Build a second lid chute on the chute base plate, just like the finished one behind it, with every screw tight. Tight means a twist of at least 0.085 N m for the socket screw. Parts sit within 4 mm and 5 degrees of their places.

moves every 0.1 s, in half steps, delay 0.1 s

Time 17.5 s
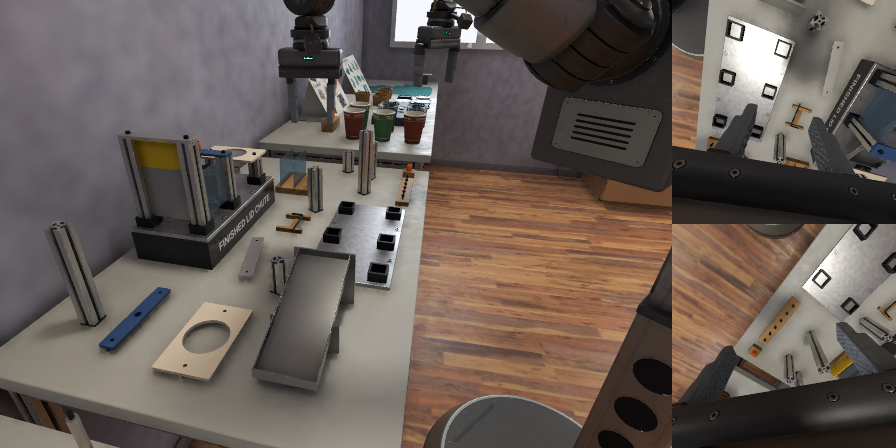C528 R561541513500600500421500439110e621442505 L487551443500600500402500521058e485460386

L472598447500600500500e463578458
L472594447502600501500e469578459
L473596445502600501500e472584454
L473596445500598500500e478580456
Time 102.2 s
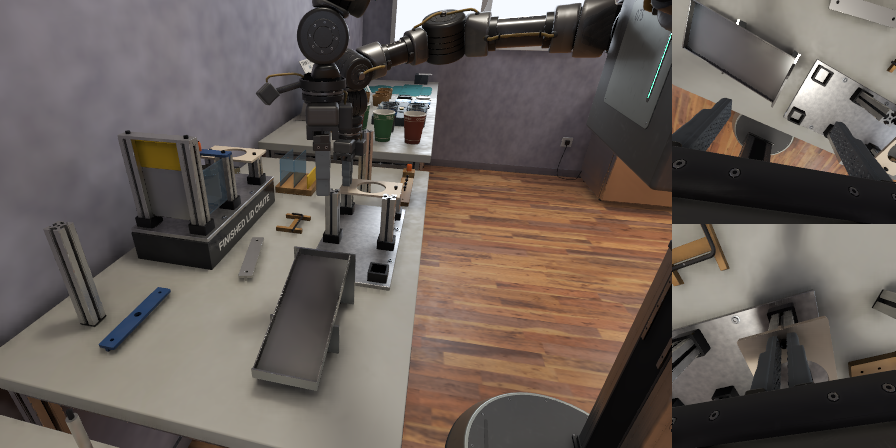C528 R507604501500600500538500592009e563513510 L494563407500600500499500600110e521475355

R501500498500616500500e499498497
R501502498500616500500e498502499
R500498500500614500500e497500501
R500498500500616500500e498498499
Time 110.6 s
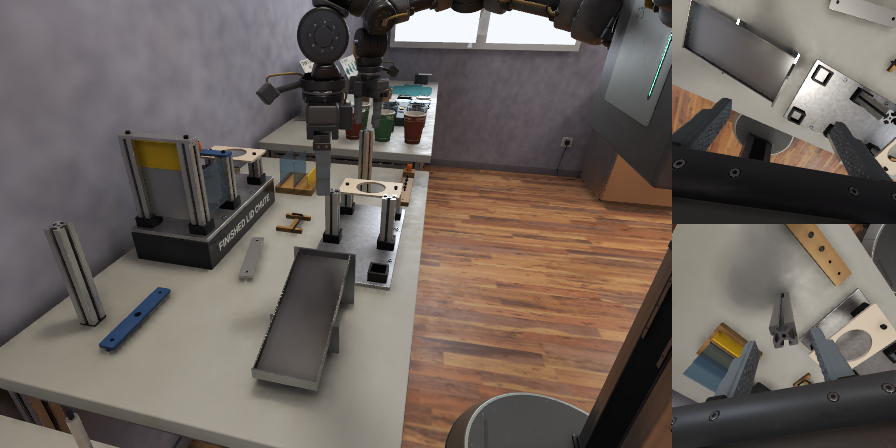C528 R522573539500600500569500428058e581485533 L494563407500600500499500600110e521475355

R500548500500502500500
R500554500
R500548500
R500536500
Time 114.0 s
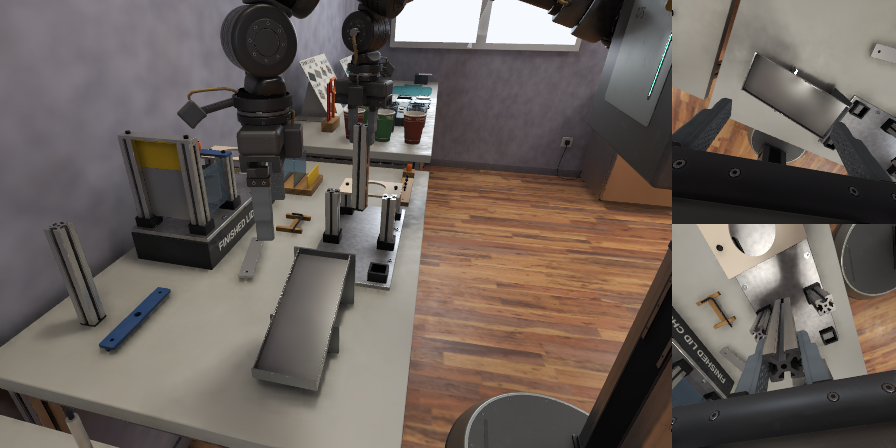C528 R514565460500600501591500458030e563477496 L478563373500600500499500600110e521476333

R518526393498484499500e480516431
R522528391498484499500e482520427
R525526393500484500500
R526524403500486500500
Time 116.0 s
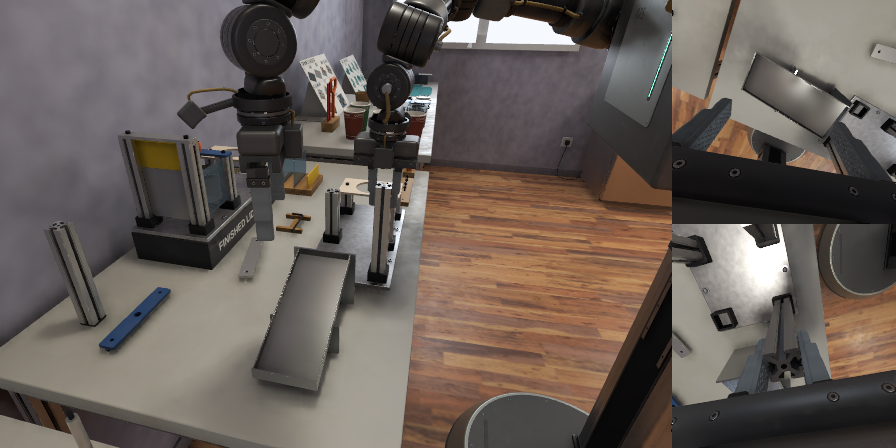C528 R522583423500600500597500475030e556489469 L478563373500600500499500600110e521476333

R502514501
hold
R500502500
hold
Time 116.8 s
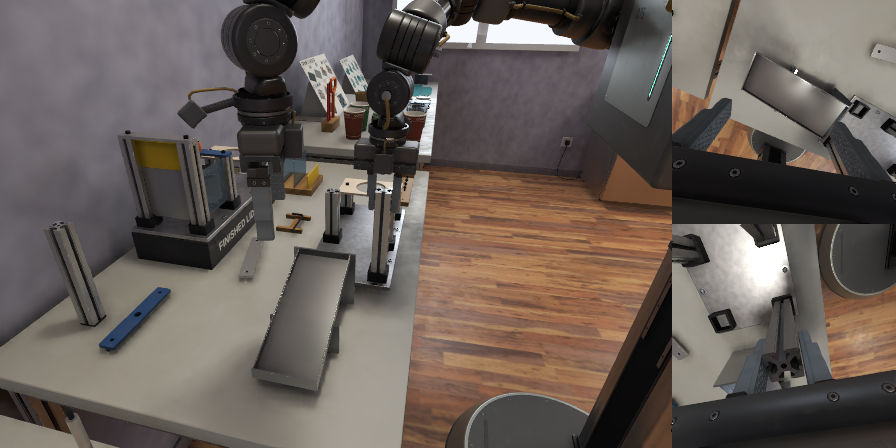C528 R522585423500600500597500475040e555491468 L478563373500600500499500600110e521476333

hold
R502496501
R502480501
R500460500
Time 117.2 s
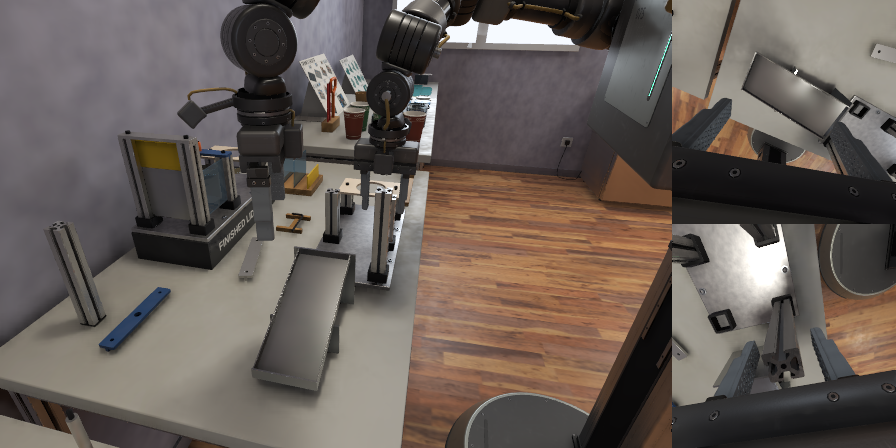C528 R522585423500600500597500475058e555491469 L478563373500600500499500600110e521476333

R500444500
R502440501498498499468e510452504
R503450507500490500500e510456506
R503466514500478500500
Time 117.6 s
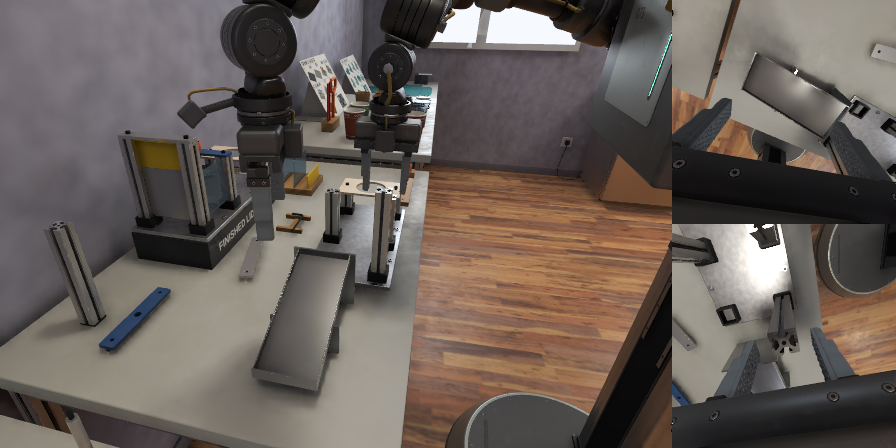C528 R522573423500600500597500477058e557484470 L478563373500600500499500600110e521476333

R507484523500464500500
R507492533500450500500
R510500544500436500500
R513504551500424500500
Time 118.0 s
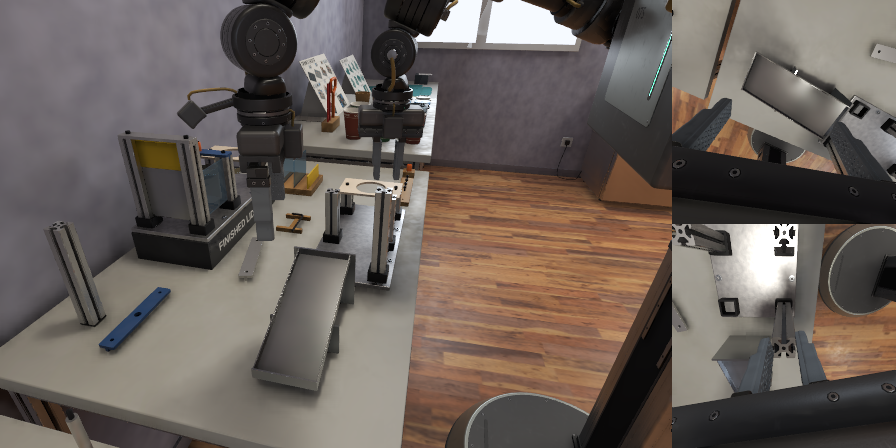C528 R524570428500600500600500506026e558478474 L478563373500600500499500600110e521476333

R516508557500414500500e512474541
R516512560501408498500
R515514562500406500500
R515520562500404500500
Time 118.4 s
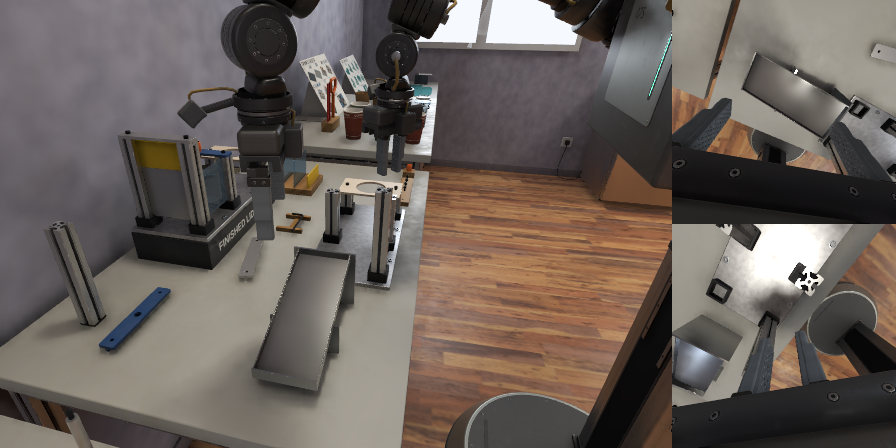C528 R527572440500600500578499563026e561473482 L478563373500600500499500600110e521476333

R515524562500404500500
R515528562500404500500
R515530562500406500500e509508546
R515530562500406500500e507524556
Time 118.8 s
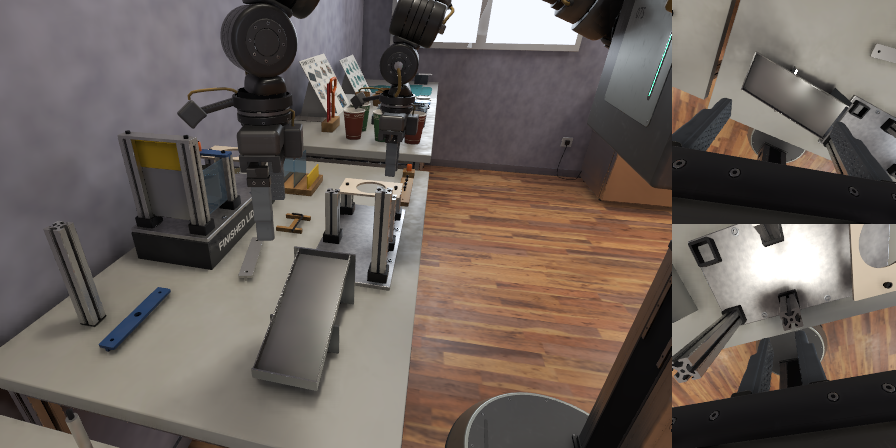C528 R530578453500600500520500598026e563472491 L478563373500600500499500600110e521476333

R515530562500404500500e507536564
R515530562500404500500e511530561
R515530562500404500500e513532558
R515530562500404500500e514526552
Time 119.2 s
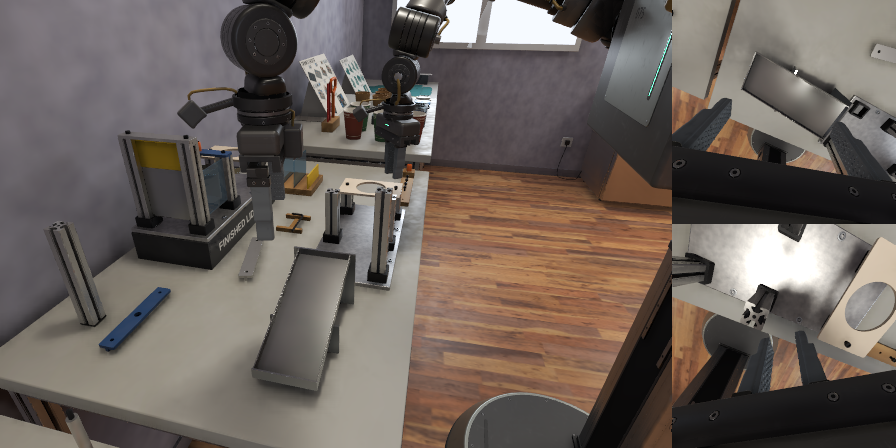C528 R533584466500600500453500588026e565477503 L478563373500600500499500600110e521476333

R516530560500404500500e516528553
R515530562500404500500e520532558
R515530562500406500500e521532553
R515528559500408500500e523534553
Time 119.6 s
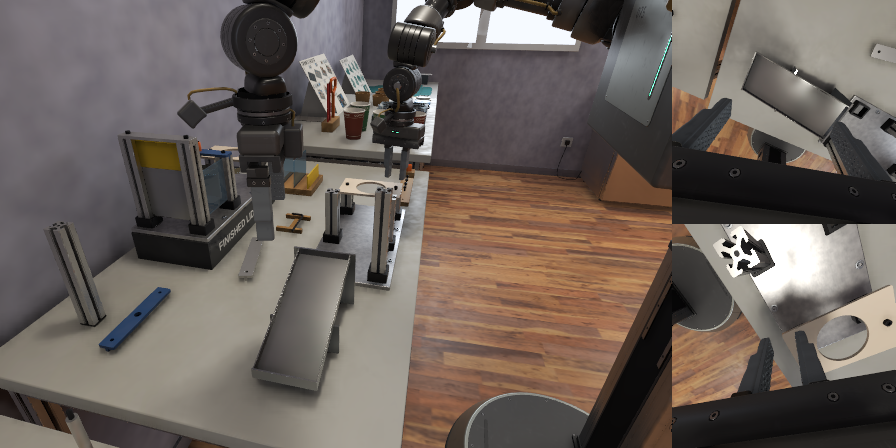C528 R536590479500600500408500539026e568483515 L478563373500600500499500600110e521476333

R513526554500414500500e522528544
R512524548500426500500e520530539
R509518539502438501500e517522530
R507514530502452501500
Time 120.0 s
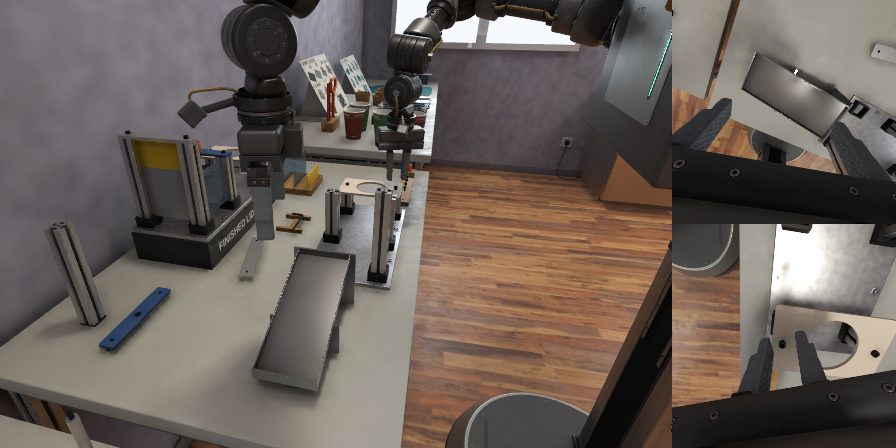C528 R539596489500600500402500483026e573489524 L478563373500600500499500600110e521476333

R506510520500466500500
R504506512500478500500
R501502506
R501500503
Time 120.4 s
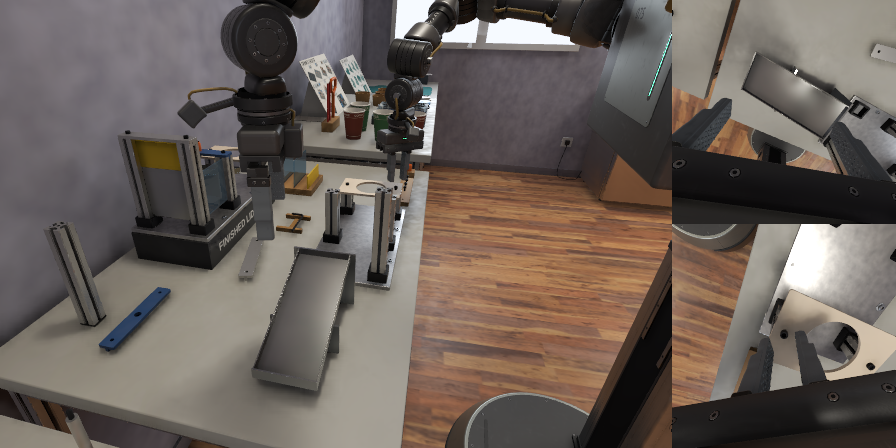C528 R540598493500600500408500461026e575491528 L478563373500600500499500600110e521476333

hold
hold
R500502500500490500500
R501504498500480500500
R501508498500466500500
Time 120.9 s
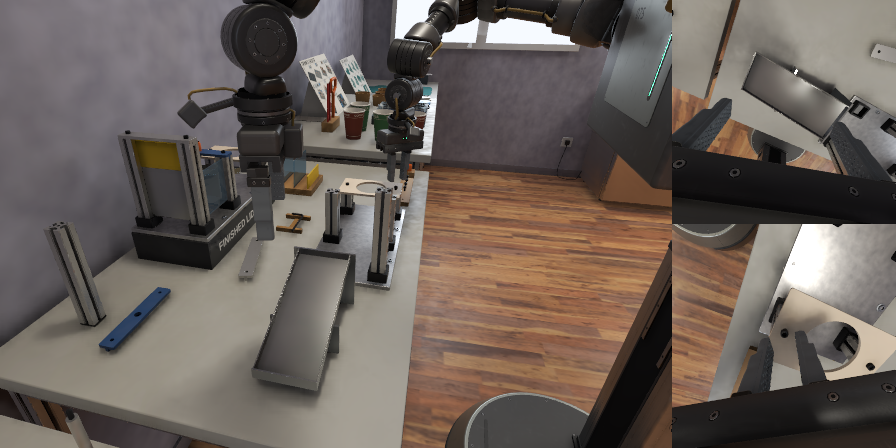C528 R539598494500600500409500459026e575491528 L478563373500600500499500600110e521476333

R499510497500460500500
R498512499500460500500
R500514500500470500500
R500518500501482498500
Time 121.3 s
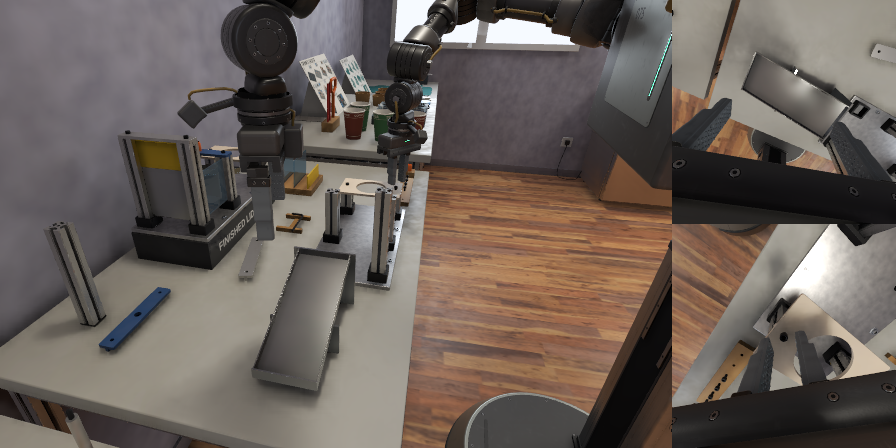C528 R539600493500600500422500437026e574491527 L478563373500600500499500600110e521476333

R501518498500492500474
R501512498
hold
hold
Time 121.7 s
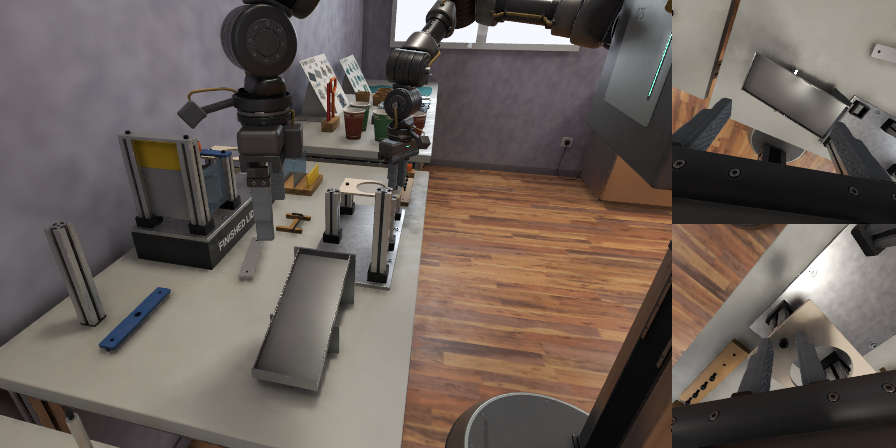C528 R539603493500600500428500430026e573494526 L478563373500600500499500600110e521476333

hold
hold
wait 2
R500498500500550500500
R500498500500598500500
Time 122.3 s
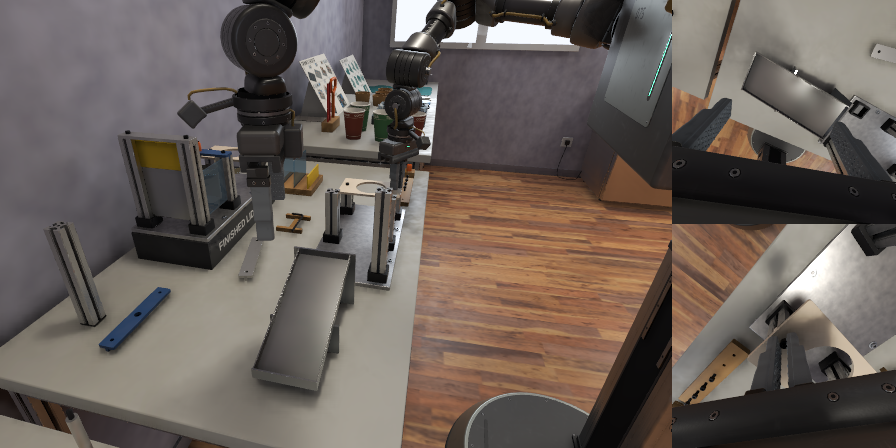C528 R539603493500600500428500431009e573494526 L478563373500600500499500600110e521476333

R500500500500622500500e505518510
R500500500500624500500
R500500500500624500500
R500498500500624500500
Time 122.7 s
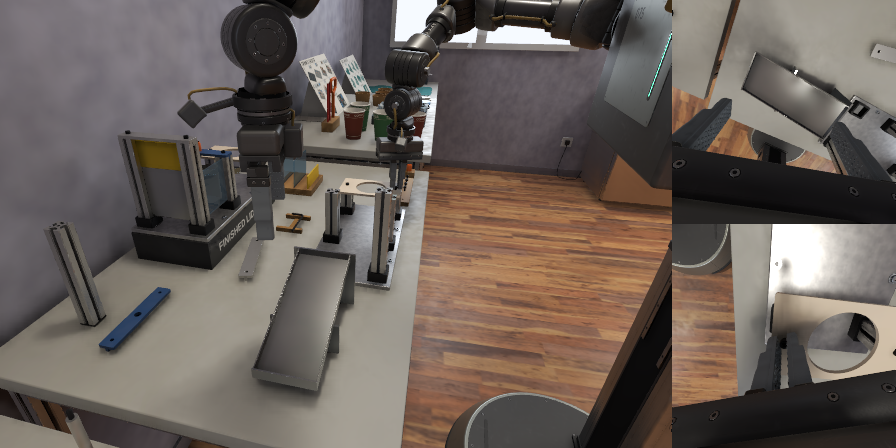C528 R539603493500600500400500501009e574497528 L478563373500600500499500600110e521476333

R500498500500624500500
R500498500500622500500
R503500499500624500500e506520509
R501500498500624500500
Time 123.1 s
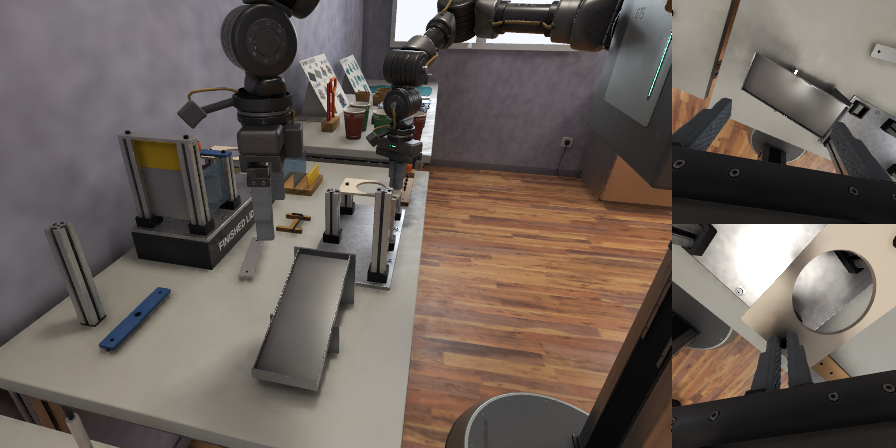C528 R539603493500600500438500578009e576503531 L478563373500600500499500600110e521476333

R501500498500624500500
R501498498500624500500
R500498500500624500500e502516504
R502498501500624500500
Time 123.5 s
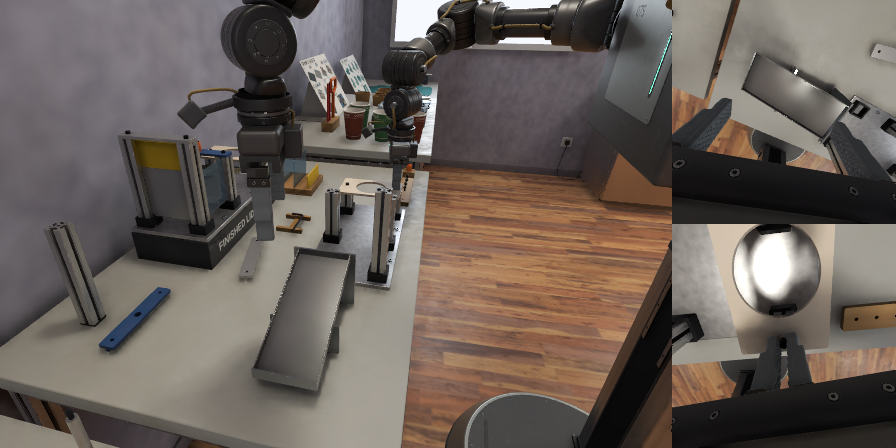C528 R539603493500600500522500598009e577507532 L478563373500600500499500600110e521475333

R501498498500624500500e500506500
R501500498500624500500e497500498
R501500498500624500500
R501500498500624500500e500500500
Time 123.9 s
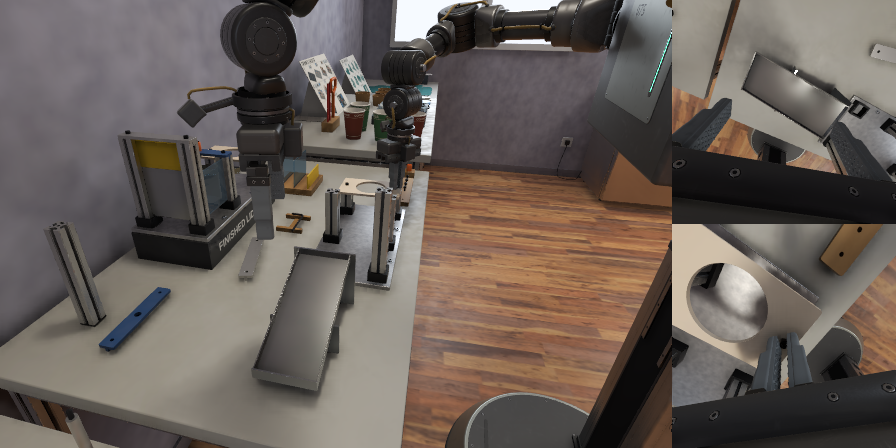C528 R539603493500600500589500545009e577509532 L478563373500600500499500600110e521475333

R500498500500624500500e497496498
R500498500500624500500 Le501494503
R503498499500624500500e502496501
R500498500500624500500
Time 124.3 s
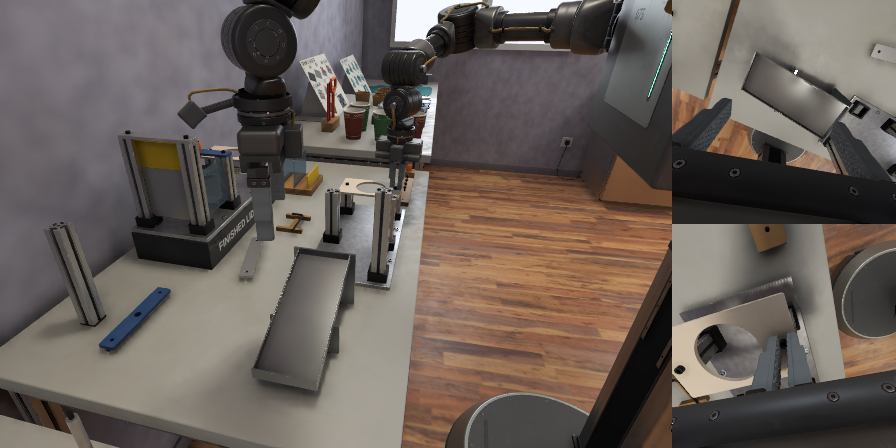C528 R539603493500600500591500459009e578510533 L478563373501600500499500600110e521476333

R500500500500624500500e500502500
R500500500500626500500e500496500
R501498498500624500500
R501498498500614500500 L500498500
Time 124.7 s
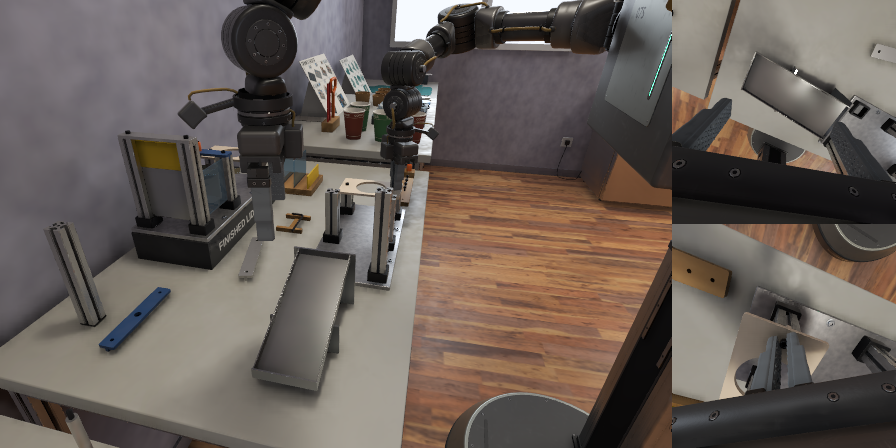C528 R539603493500600500525500403009e577509532 L478563373500600500499500600110e522475333

R502500501500574500500
R500500500499530502500e500502500
hold
R500498500500500500500
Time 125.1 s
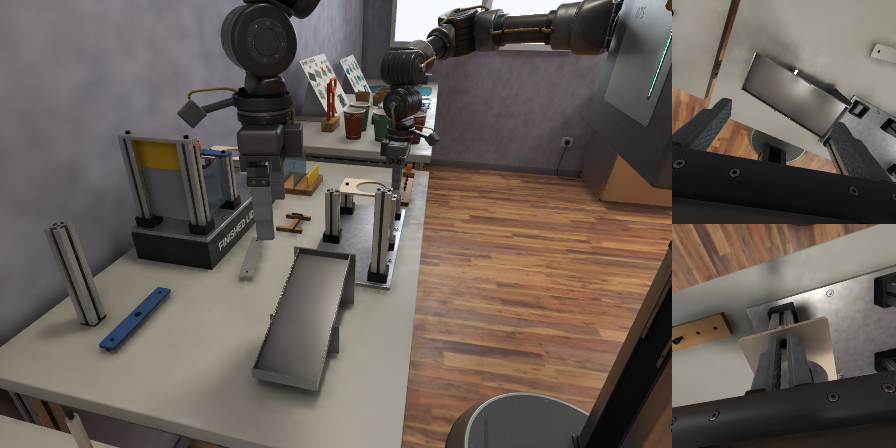C528 R539603493500600500471500404009e578511533 L478563373500600500499500600110e521475333

hold
hold
hold
R500500500500452500511
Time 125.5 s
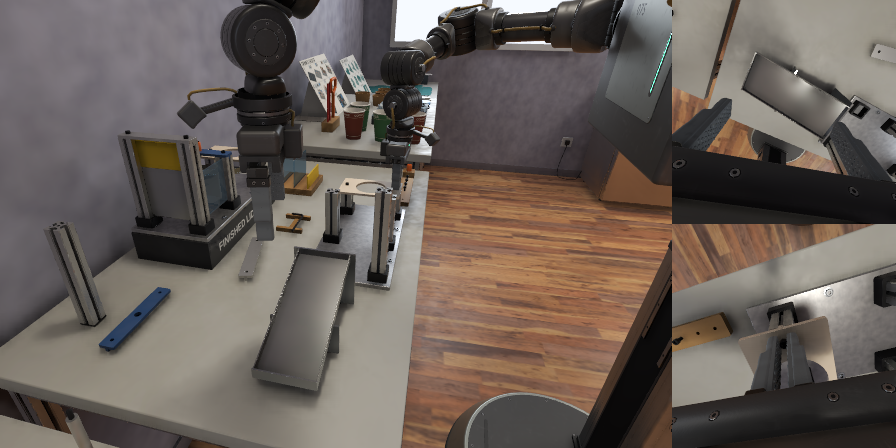C528 R539603493500600500470500404009e578511533 L478563373500600500499500600110e521475333

R501500498500404500500
R501500498500380500500e494480494
R501500498500378500500
R500500500500378500500
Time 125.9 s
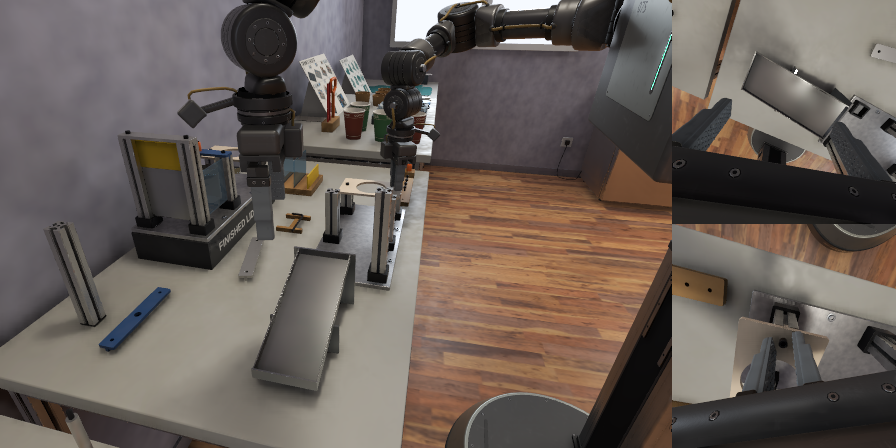C528 R539603493500600500534500406020e577509532 L478563373500600500499500600110e521474333

R502502501500378500500e493478496
R500498500500378500500
R500498500500378500500
R500498500500380500500
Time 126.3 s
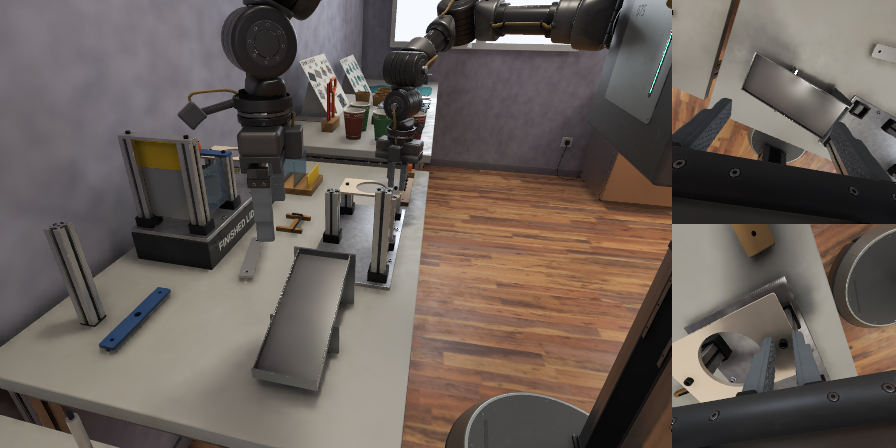C528 R540603493500600500594500466020e576504531 L478563373500600500499500600110e521475333

R502500501500380500500e494476491
R500500500500378500500
R500500500500378500500
R500500500500378500500e493476489
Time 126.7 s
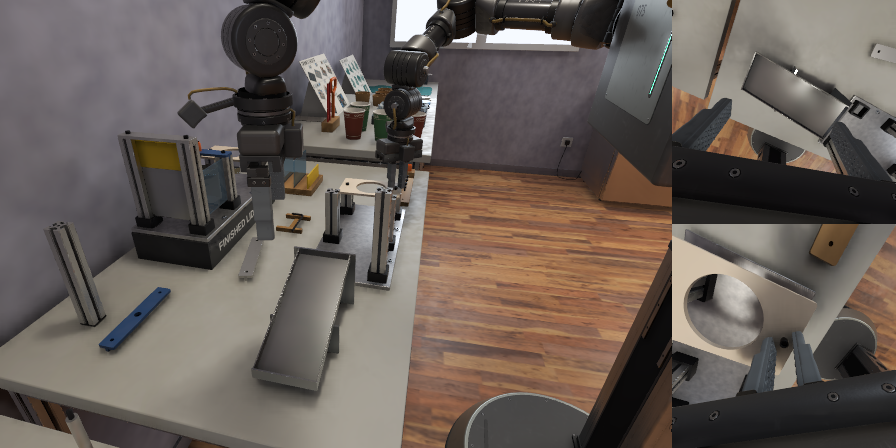C528 R539603493500600500587500550020e575500529 L478563373500600500499500600110e521475333

R500498500500378500500e495488492
R500498500500378500500
R502500501500380500500e500502500
R502500501500380500500e502502504
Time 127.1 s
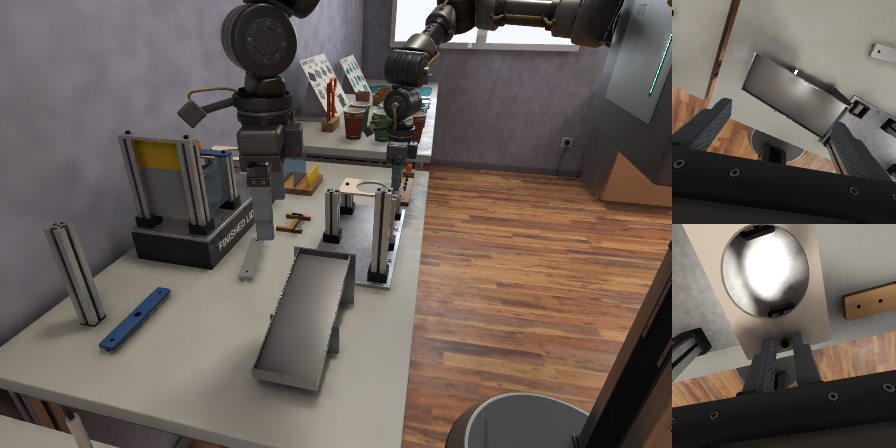C528 R539603493500600500518500598020e574497528 L478563373500600500499500600110e521475333

R500500500500378500500
R500500500500380500500e500502500
R501500498500380500500
R501500498500380500500e502504504
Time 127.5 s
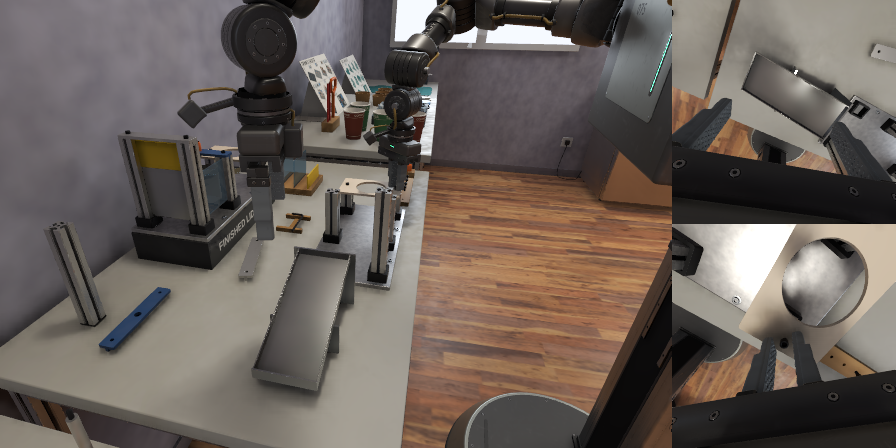C528 R539603493500600500437500578020e574497528 L478563373500600500499500600110e521474333

R500500500500376500500
R500500500498378499500e502506504
R500500500500378500500
R500500500500380500500
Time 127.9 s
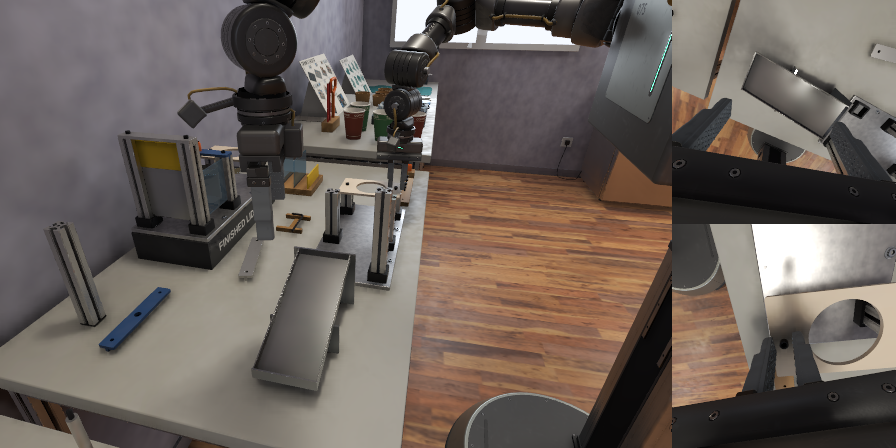C528 R539603493500600500400500501020e574497528 L478563373500600500499500600110e521474333

R500498500500388500480
R500498500500428500500
R500500500500470500500
hold
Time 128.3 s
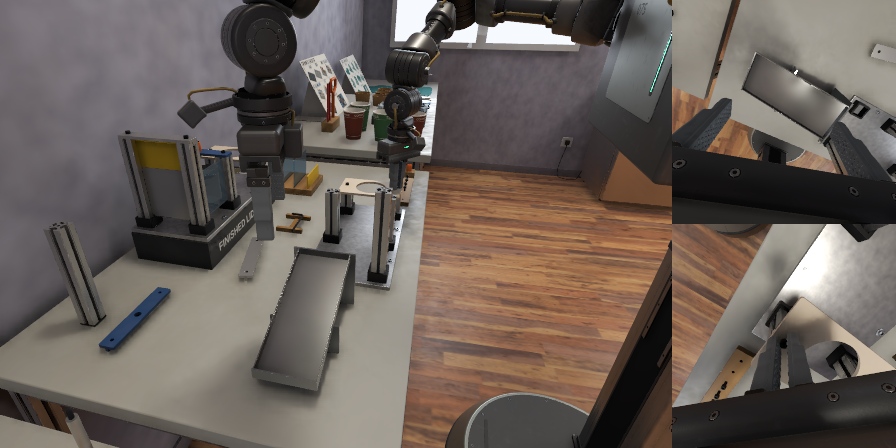C528 R539603493500600500419500441009e573494527 L478563373500600500499500600110e521474333

R502500501500508500500
R500500500500550500500
R500500500500596500500
R500500500500620500500
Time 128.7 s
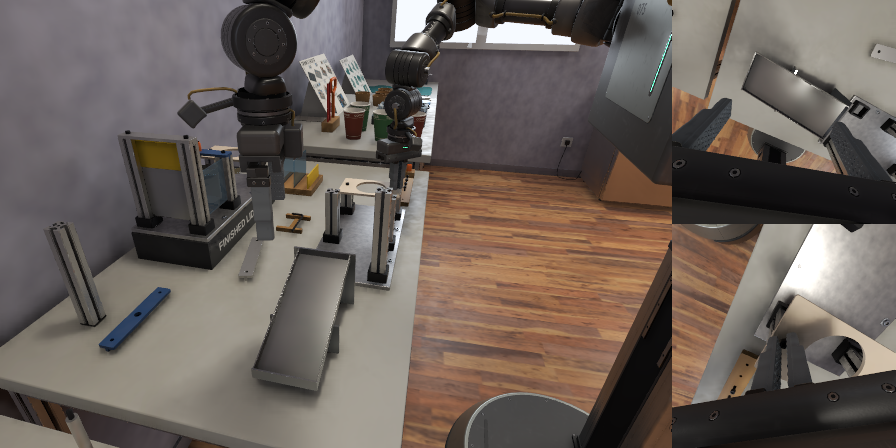C528 R539603493500600500408500460009e574495527 L478563373500600500499500600110e521474333

R500500500500624500500
R500500500500624500500
R500500500500624500500e506522509
R503500499500624500500
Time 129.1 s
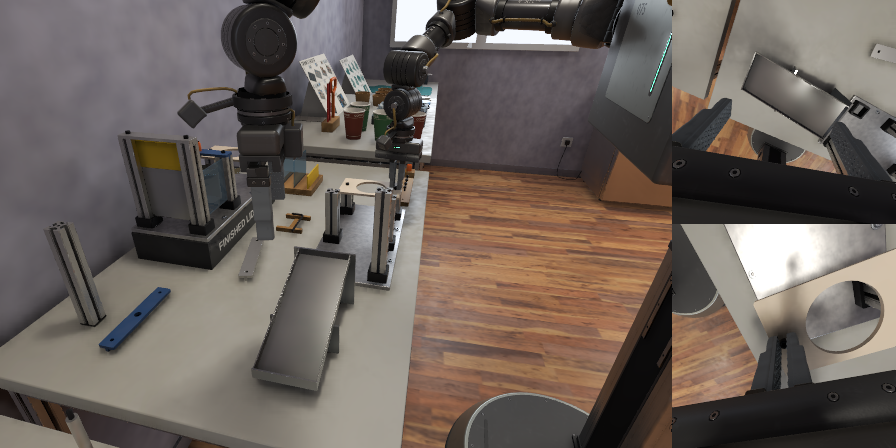C528 R539603493500600500411500545009e575501530 L478563373500600500499500600110e521474333

R501500498500626500500
R501500498500624500500e504518505
R500500500500624500500
R500500500500624500500
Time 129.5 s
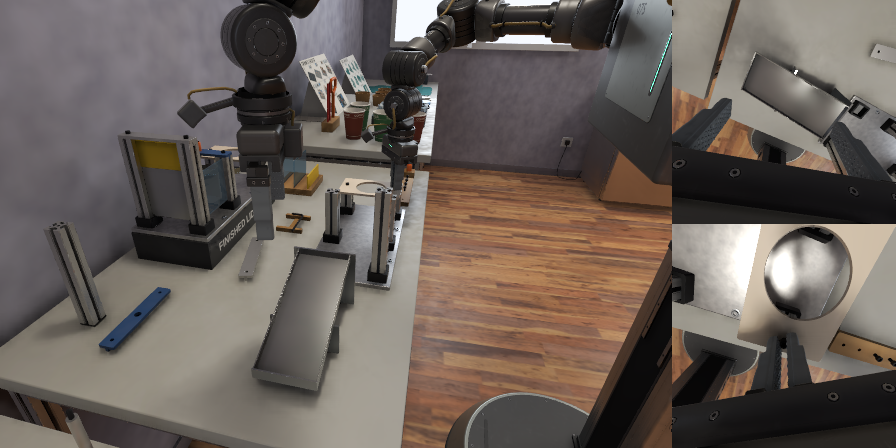C528 R539603493500600500480500598009e576505531 L478563373500600500499500600110e521474333

R501500498500624500500
R501500498500624500500
R501500498500624500500e503510502
R500500500499624502500e501496503
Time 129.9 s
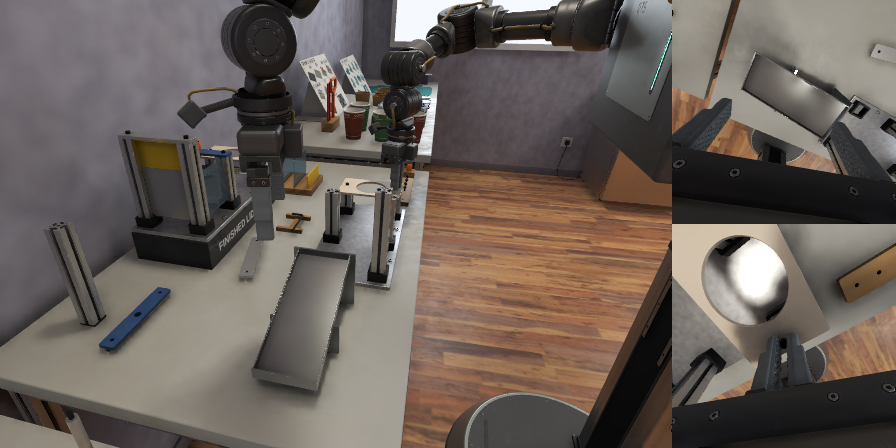C528 R539603493500600501563499577009e578510532 L478563373500600500499500600110e521474333

R500500500499624502500
R501500498500626500500e502502501
R501500498498624499500e498496496
R501500498498624499500
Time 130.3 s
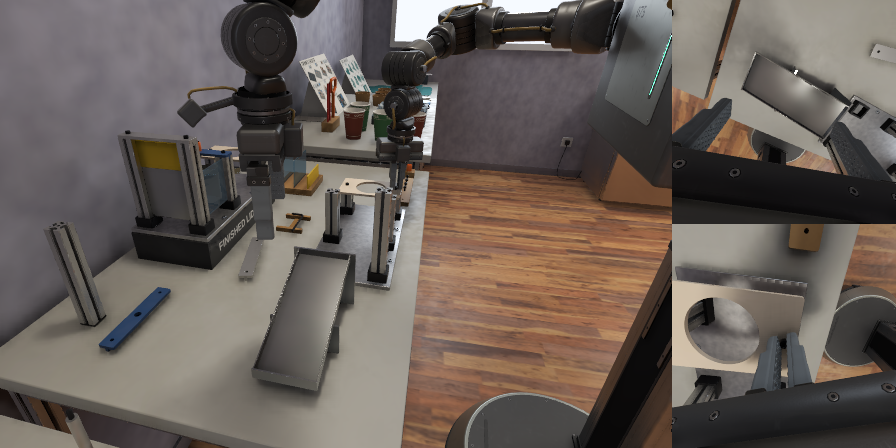C528 R539603493500600500600500499009e578510533 L478563373500600500499500600110e522475333

R502500501500624500500e499498502
R502500501500622500500e499496502
R500500500500624500500e498500499
R500498500500624500500e500498500
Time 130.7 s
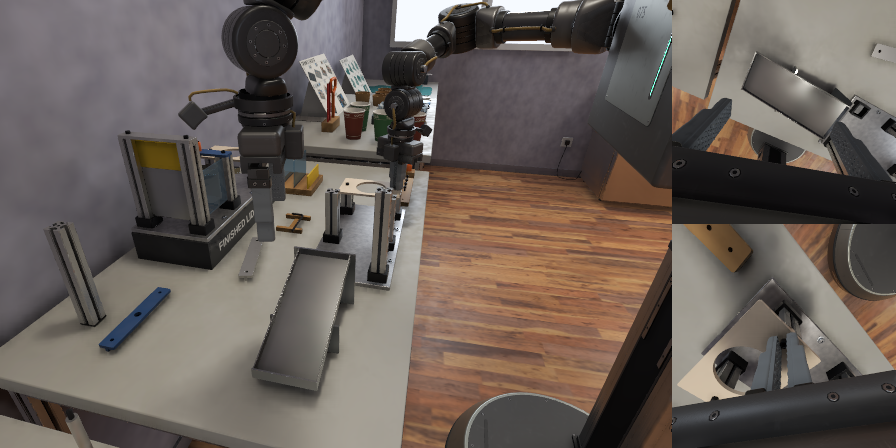C528 R540603493500600500563500422009e578510533 L478563373500600500499500600110e521475333

R500500500500624500500
R501500498500624500500e503512502
R500498500500616500500
R500500500500574500500
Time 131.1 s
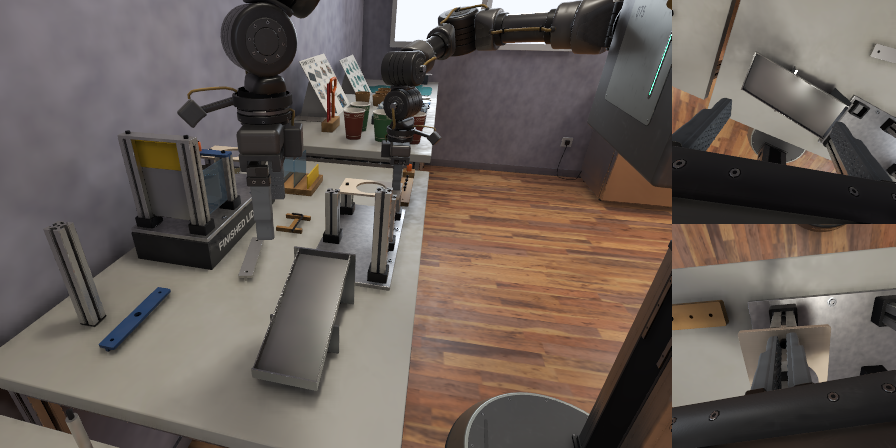C528 R539603493500600500480501402009e578511533 L478563373500600500499500600110e521475333

R500500500500530500500
R500498500500506500500
hold
hold
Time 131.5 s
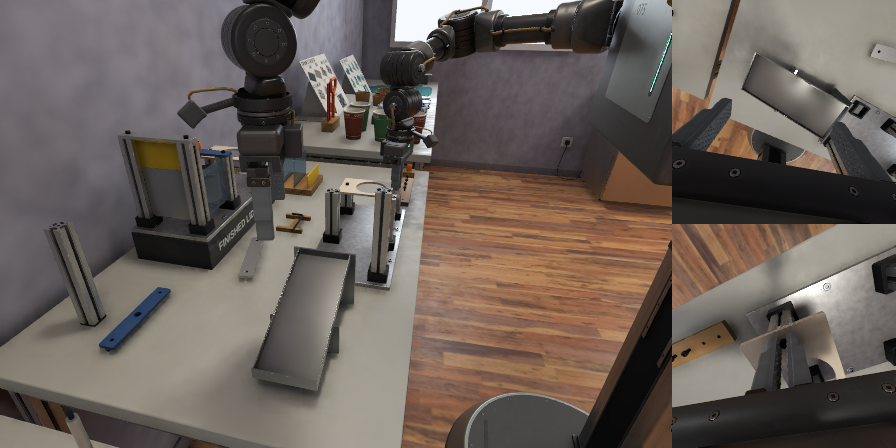C528 R539603493500600500458501409009e578512533 L478563373500600500499500600110e521475333

R500500500500450500512
R500500500500400500500e497482498
R501500498500376500500
R501500498500378500500e494476494
